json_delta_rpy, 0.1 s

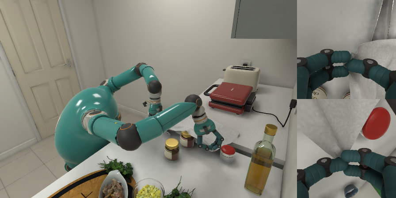R 618 -422 80, 36 -23 -90, 92 -7 39, 0, tips 0 -7 129, 12 1 130, -12 3 130. L 395 -173 70, -1 1 -100, 71 71 0, 0, tips 0 9 129, 12 -3 130, -12 -3 130. Camera 304 -970 614, 6 90 -43, 99 -10 -7

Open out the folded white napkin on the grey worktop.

{"right": {"position": {"x": -4.7, "y": -4.2, "z": -8.1}, "rotation": {"roll": 0.8, "pitch": 0.4, "yaw": -0.5}}, "left": {"position": {"x": -4.7, "y": -5.1, "z": -8.6}}}
